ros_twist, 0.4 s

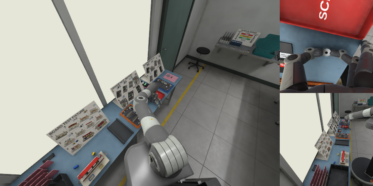R 693 -235 5, -1 -2 -100, -72 -69 2, 19, tips 0 -22 156, 30 111 168, 0 20 158, -30 107 170. Base. Camera 14 134 1061, 62 -19 -76, -29 -96 0

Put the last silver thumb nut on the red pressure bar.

twist: {linear: {x: -0.006, y: 0.012, z: 0.055}, angular: {x: 0.00, y: 0.00, z: 0.00}}
gripper: {position: 0.004}
thumb: {thumb_x: 0.000, thumb_y: 0.000, thumb_z: 0.000}
index: {index_x: 0.000, index_y: -0.005, index_z: 0.003}
middle: {middle_x: 0.000, middle_y: 0.000, middle_z: 0.000}
ring: {ring_x: 0.000, ring_y: -0.018, ring_z: 0.009}
cmd_vel: {linear: {x: 0.000, y: 0.000}, angular: {z: 0.000}}
